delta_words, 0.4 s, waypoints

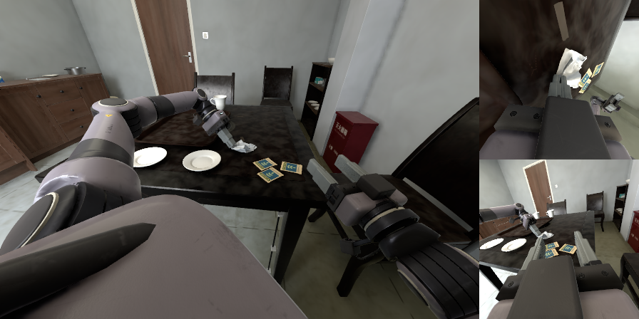R 189 203 287, -23 -9 97, 97 0 23, 60. L -33 299 569, 60 74 -31, 66 -68 -33, 2. Camera 1081, 0 55 84, 100 0 0

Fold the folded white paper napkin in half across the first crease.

L up 3 open 18
